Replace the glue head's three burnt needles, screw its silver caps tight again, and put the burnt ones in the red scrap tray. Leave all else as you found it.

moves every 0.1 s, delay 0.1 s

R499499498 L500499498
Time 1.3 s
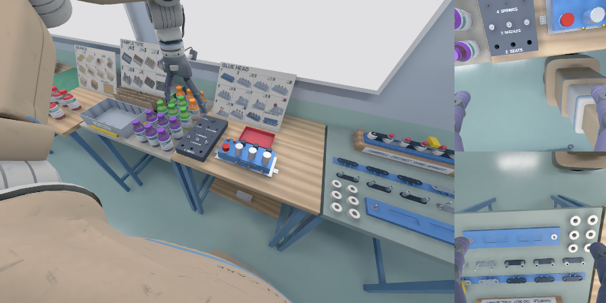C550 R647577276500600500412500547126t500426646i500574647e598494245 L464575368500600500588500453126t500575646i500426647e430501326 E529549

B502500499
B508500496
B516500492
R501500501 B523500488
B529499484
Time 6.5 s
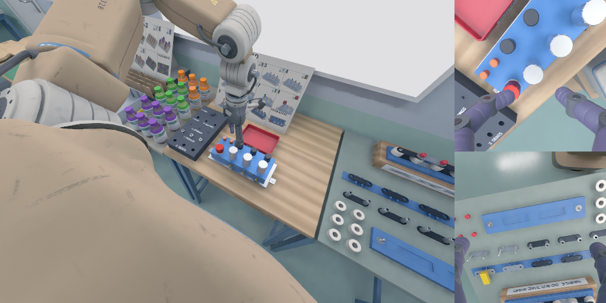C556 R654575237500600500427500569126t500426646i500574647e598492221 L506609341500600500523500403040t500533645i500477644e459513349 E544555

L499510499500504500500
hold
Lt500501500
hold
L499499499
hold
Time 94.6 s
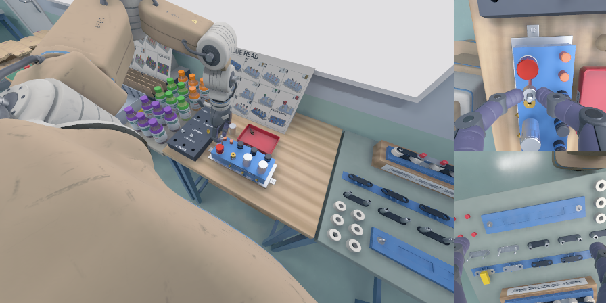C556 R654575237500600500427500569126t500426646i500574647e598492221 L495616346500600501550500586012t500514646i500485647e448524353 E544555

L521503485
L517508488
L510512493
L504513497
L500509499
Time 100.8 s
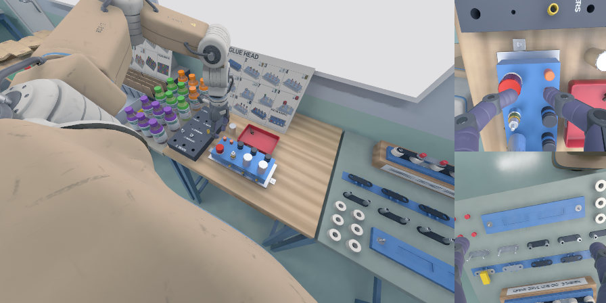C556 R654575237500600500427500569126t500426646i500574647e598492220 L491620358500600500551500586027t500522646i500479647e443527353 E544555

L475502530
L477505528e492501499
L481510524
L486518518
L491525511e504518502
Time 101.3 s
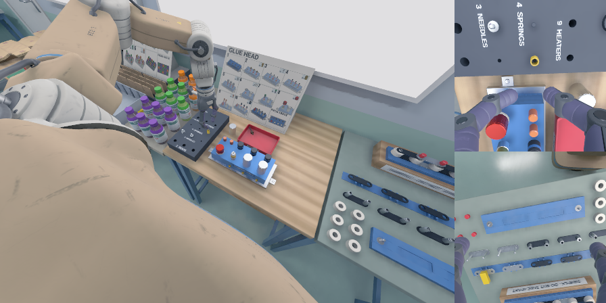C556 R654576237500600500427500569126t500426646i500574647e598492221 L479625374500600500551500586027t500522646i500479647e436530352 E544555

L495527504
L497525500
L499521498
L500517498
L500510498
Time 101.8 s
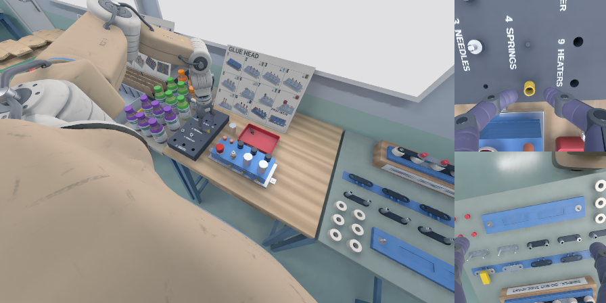C556 R654575237500600500427500569126t500426646i500574647e598491220 L477636376500600500551500586027t500522646i500479647e438535352 E544555

hold
hold
hold
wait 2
L501498498
hold
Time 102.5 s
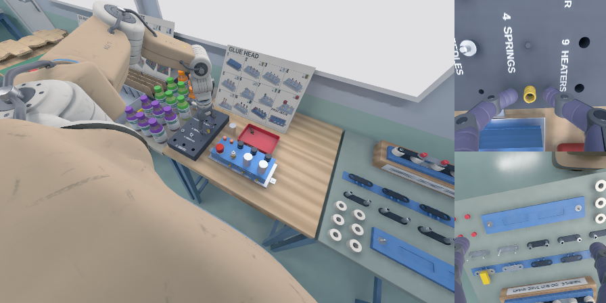C556 R654575237500600500427500569126t500426646i500574647e598491220 L477639376500600500551500586027t500522646i500479647e439537353 E544555

hold
hold
Lt500495500i500505500
L499498499
Lt500495500i500505500
Lt500495500i500505500
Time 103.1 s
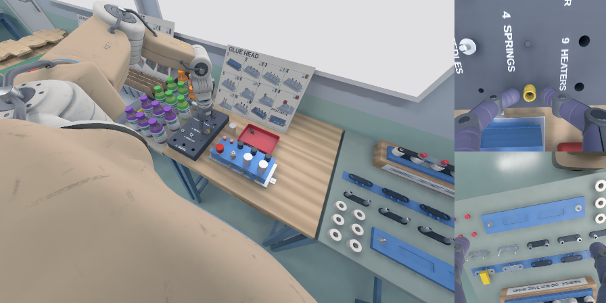C556 R654575237500600500427500569126t500426646i500574647e598492220 L477638376500600500551500586019t500518646i500483647e439537353 E544555

Lt500495500i500505500
Lt500495500i500505500
Lt500499500i500501500
Lt500497498i500506497
Lt500493497i500511495
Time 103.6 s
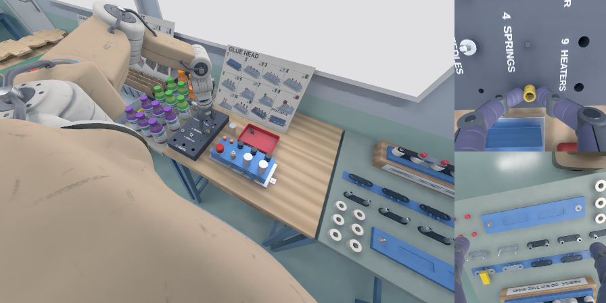C556 R654575237500600500427500569126t500426646i500574647e598492220 L477638376500600500551500586011t500513647i500486647e439537353 E544555

Li500510496
hold
hold
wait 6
L499492498
L500486498
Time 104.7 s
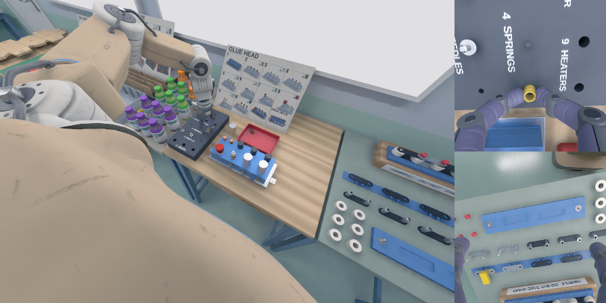C556 R654575237500600500427500569126t500426646i500574647e598492220 L477638376500600500551500586009t500513646i500487646e439537353 E544555

L500481498
L500478498
L501476496
L504475494
L508476489
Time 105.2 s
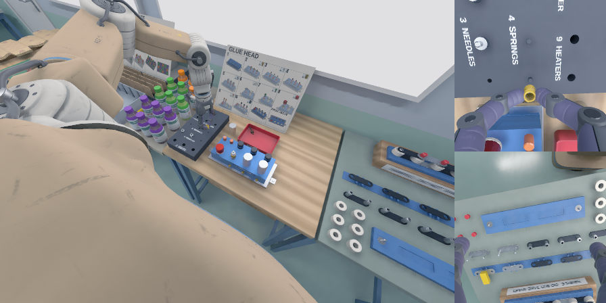C556 R654575237500600500427500569126t500426646i500574647e598492220 L477630375500600500550499586009t500513646i500487646e436533352 E544555

L510479484
L514483480
L518486477
L519491475
L520494473
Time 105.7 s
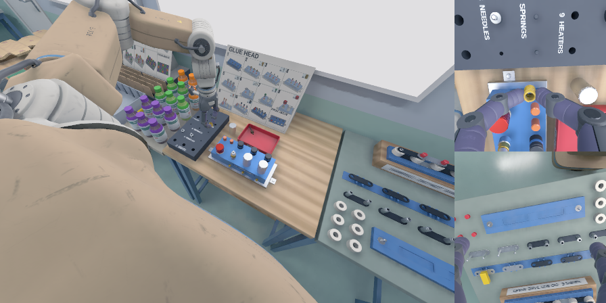C556 R654575237500600500427500569126t500426646i500574647e598492220 L483620368500600501551499586008t500513646i500487646e437529352 E544555

L519496472
L519495471
L519496472e522495501
L519496473
L518497474
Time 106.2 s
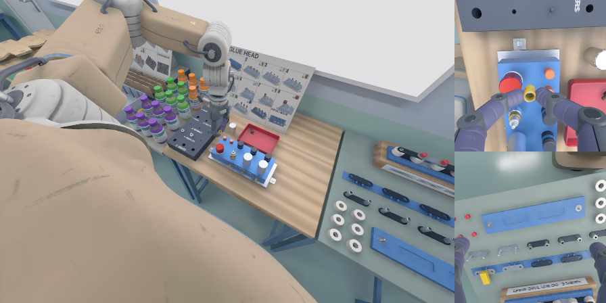C556 R654575237500600500427500569126t500426646i500574647e598491220 L493618355500600501550499586008t500513646i500487646e445527353 E544555

L517497475
L516497477
L515498479e523495498
L512502482e521494498
L509507485e518498498
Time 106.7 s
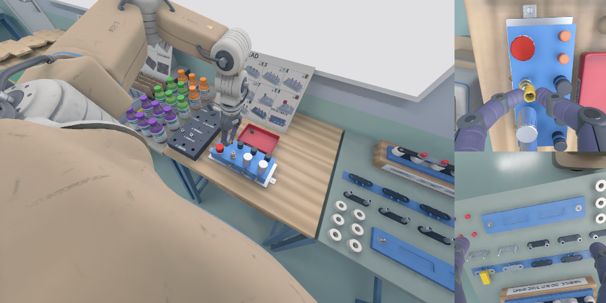C556 R654575237500600500427500569126t500426646i500574647e598491220 L502618343500600501550500586008t500513646i500487646e455526353 E544555

L505512491
L502513496
L500508498
hold
hold
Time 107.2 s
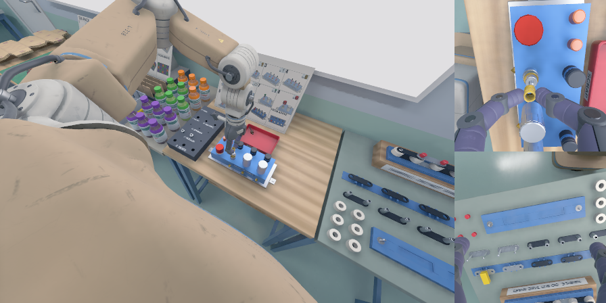C556 R654575237500600500427500569126t500426646i500574647e598492221 L505624339500600500551500586008t500513646i500487646e461528353 E544555

hold
hold
hold
L498499500
hold
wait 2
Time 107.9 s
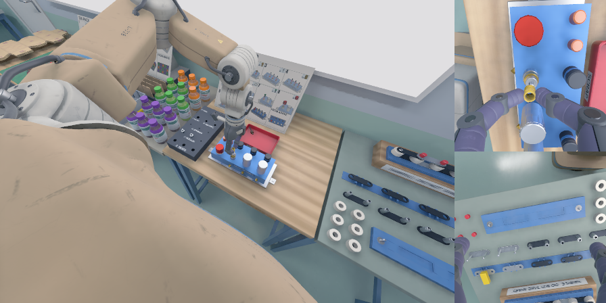C556 R654575237500600500427500569126t500426646i500574647e598492221 L505624339500600500551500586008t500513646i500487646e461528353 E544555

L500499500
L500499501
L500500501
L499501501
hold
hold
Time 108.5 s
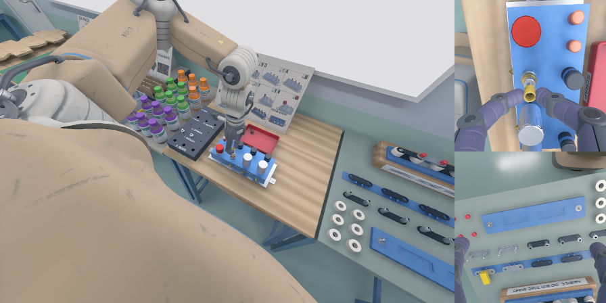C556 R654575237500600500427500569126t500426646i500574647e598492221 L505624340500600500551500586008t500513646i500487646e461528353 E544555

hold
L499500499
L499501499
L499502499
L500502499
L500503499
L499502499
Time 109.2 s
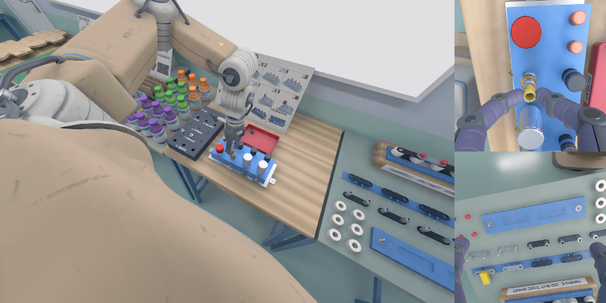C556 R654575237500600500427500569126t500426646i500574647e598492221 L505626340500600500551500586008t500513646i500487646e461529353 E544555

L499502499
L499502499
hold
L499501499
hold
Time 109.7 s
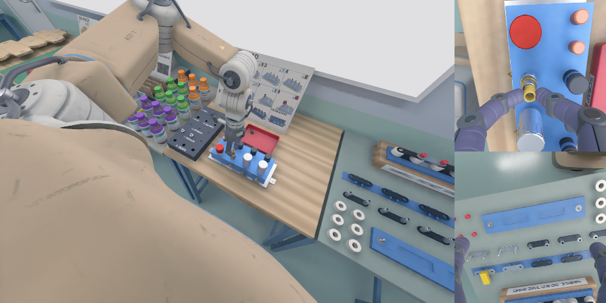C556 R654575237500600500427500569126t500426646i500574647e598492221 L505627340500600500551500586008t500513646i500487646e461530353 E544555

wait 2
Lt500497499i500504499
Lt500499500i500501500
Lt500502500i500498500
Lt500504500i500496500
Lt500511500i500490500
Lt500517500i500484500
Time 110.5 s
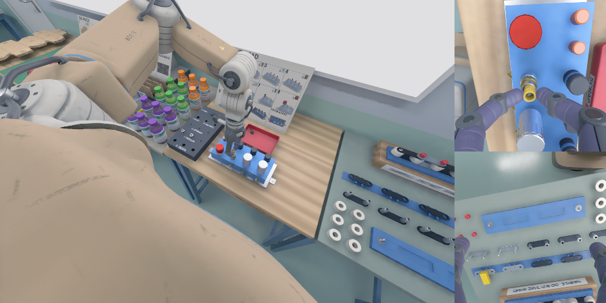C556 R654575237500600500427500569126t500426646i500574647e598492221 L505628340500600500551500586015t500516646i500484647e461531353 E544555

L499498499
hold
Lt500502500
hold
hold
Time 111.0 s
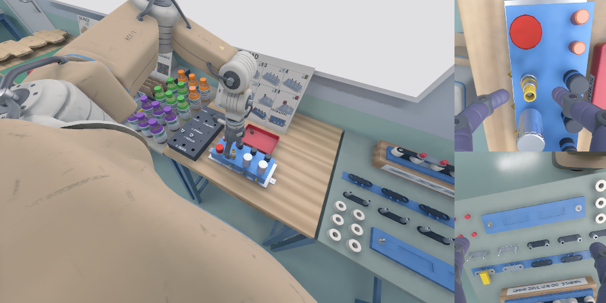C556 R654575237500600500427500569126t500426646i500574647e598492221 L505627340500600500551500586046t500532646i500469647e461530353 E544555

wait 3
L500495499
L500491500
L499489500
L498489499500499500500
L498488499500492500500
L499487499500485500500
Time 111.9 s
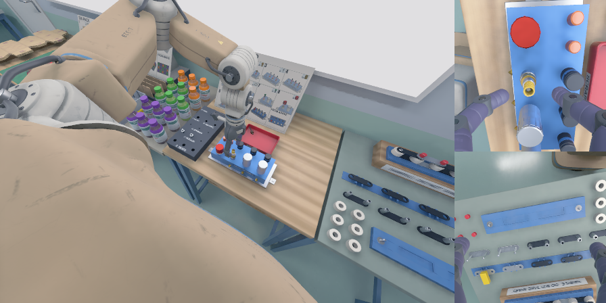C556 R654575237500600500427500569126t500426646i500574647e598492221 L505624340500600500550500587046t500532646i500469647e460528353 E544555

L499486500500481500500
L499486501500480500500
L499487504500480500500
L498489507500480500500
L499491510500480500500e498495499
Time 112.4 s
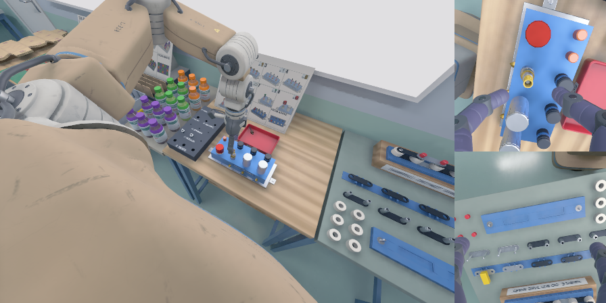C556 R654575237500600500427500569126t500426646i500574647e598492221 L505618341500600500521499598046t500532646i500469647e458526353 E544555

L499494513500480500500e498496500
L500497514500480500500
L500498515500480500500
L499500516500481500500
L499499517500481500500
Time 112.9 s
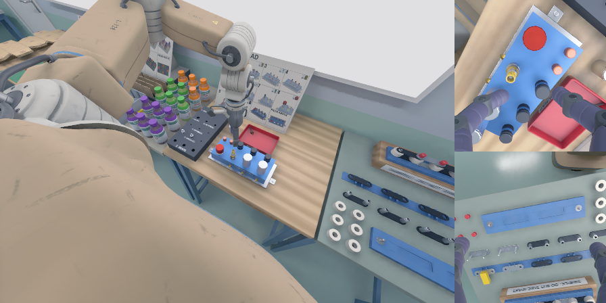C556 R654576237500600500427500569126t500426646i500574647e598492221 L505616348500600500486500599046t500532646i500469647e456525353 E544555

L499500516500481500500e502500500
L499500516500480500500e504495499
L499500517501480500500e504496499
L499500517501480500500e504500499
L499500517501480500500
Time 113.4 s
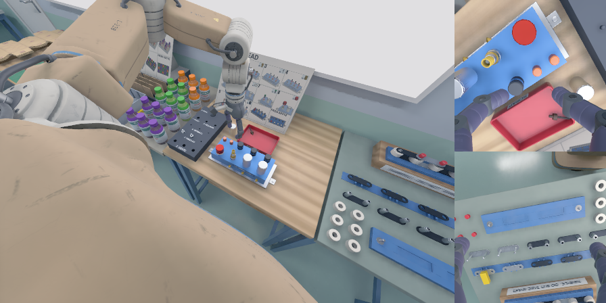C556 R654576237500600500427500569126t500426646i500574647e598492221 L505617357500600500453500588046t500532646i500469647e456525353 E544555

L500499518500481500500
L500499518500480500500
L500500518501481500500
L499500518501480500500
L499500518501480500500
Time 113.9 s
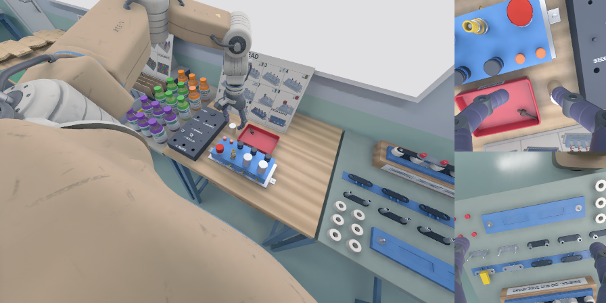C556 R654575237500600500427500569126t500426646i500574647e598492220 L505617367500600500425500566046t500532646i500469647e458526353 E544555

L500500518500480499500
L500501518500480500500
L499502518501481500500
L499503517501481500500
L499506515501480500500
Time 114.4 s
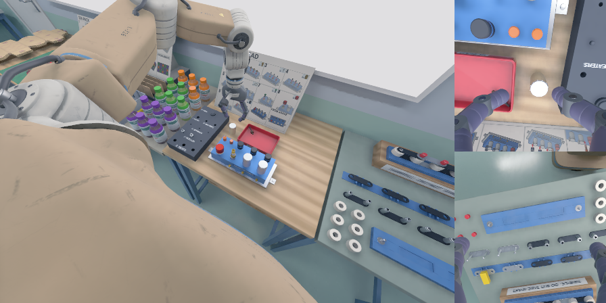C556 R654575237500600500427500569126t500426646i500574647e598492220 L505618377500600499407500536046t500532646i500469647e461528353 E544555

L500508513501480500500
L499510511501480500500
L500511508500481500500
L499513506500480500500
L499514504501480500500
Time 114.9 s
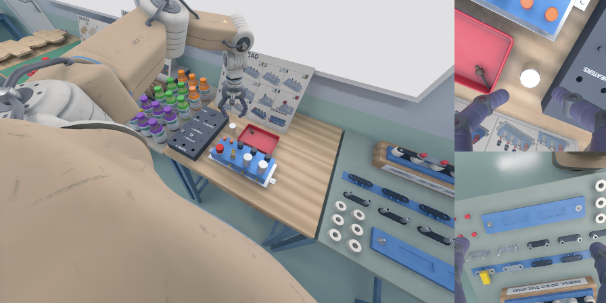C556 R654575237500600500427500569126t500426646i500574647e598492220 L505623384500600499400500502046t500532646i500469647e466534352 E544555

L499514502501480500500
L499514500501480499500
L499513499501481499500
L499512499500481500500
L498512499500480500500
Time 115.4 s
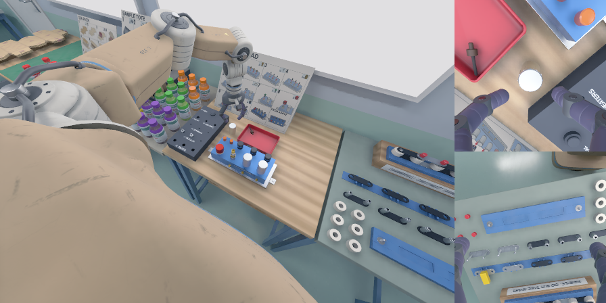C556 R654575237500600500427500569126t500426646i500574647e598492220 L505631385500600500406500467046t500532646i500469647e468540352 E544555

L499512498500480500500
L498511499501480500500
L499509498501481500500
L499509498500480500500
L499508498500482499500
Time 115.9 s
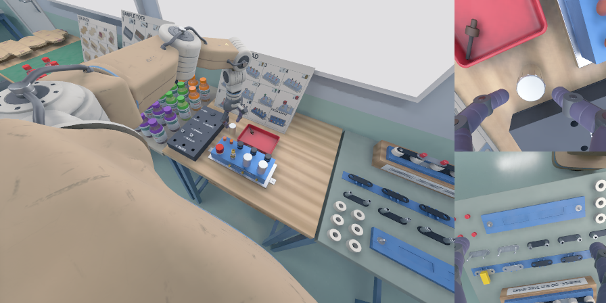C556 R654575237500600500427500569126t500426646i500574647e598492220 L505637386500600500423500436046t500532646i500469647e470546350 E544555

L499507498500488500500
L498505499
L499503498
hold
hold
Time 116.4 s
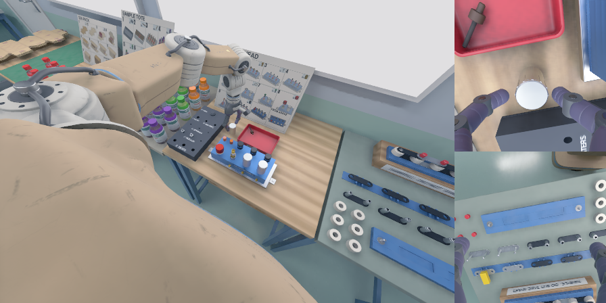C556 R654575237500600500427500569126t500426646i500574647e598492220 L505641386499600500435499424046t500532646i500469647e472549349 E544555

hold
hold
hold
L498498496
hold
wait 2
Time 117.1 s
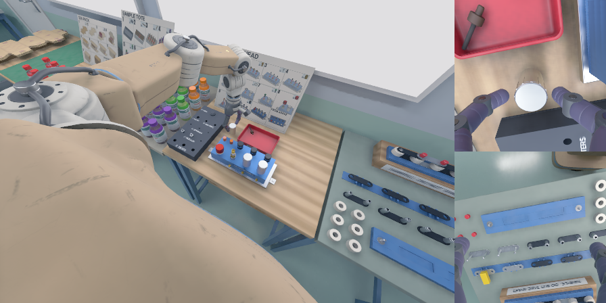C556 R654575237500600500427500569126t500426646i500574647e598492220 L505641385500600500435500424046t500532646i500469647e471549350 E544555

L499498497
L499498496
hold
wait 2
L499499498t500495500i500505500
hold
